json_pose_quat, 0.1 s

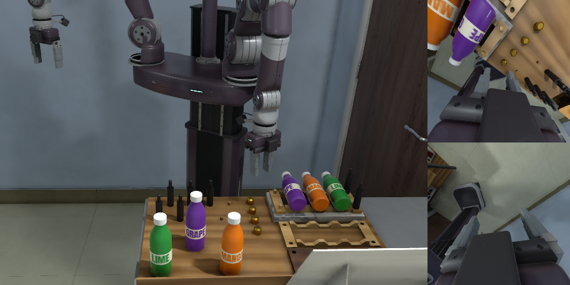R 214 -512 317, 0 0 -100, 0 -100 0, 94. L 238 342 134, -1 1 -100, 87 -49 -1, 38. Base. Camera 1273 692 752, -80 -40 -44, -46 89 4
{"right": {"position": [0.214, -0.512, 0.317], "rotation": [0.000, 1.000, 0.000, -0.001], "gripper": 0.094}, "left": {"position": [0.238, 0.342, 0.134], "rotation": [0.006, -0.864, -0.503, 0.003], "gripper": 0.038}, "base": [0.000, 0.000, 0.000]}

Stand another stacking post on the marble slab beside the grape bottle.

{"right": {"position": [0.213, -0.512, 0.317], "rotation": [0.000, 1.000, 0.000, 0.000]}, "left": {"position": [0.265, 0.301, 0.130], "rotation": [0.002, -0.902, -0.432, 0.001]}}
